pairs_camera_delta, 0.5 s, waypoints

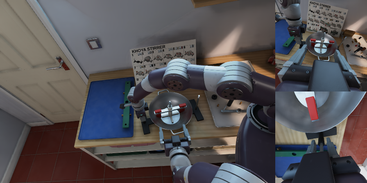R 28 145 939, 17 57 80, 18 78 -60, 37. L 158 174 727, 2 -51 86, 98 -14 -11, 94. Base. Camera 937, -18 -57 -80

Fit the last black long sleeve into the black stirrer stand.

R: position x=-2 y=-6 z=-8 grip=+5 | L: position x=+0 y=+0 z=+0 | base forward=+0 left=+0 turn_left=+0.0
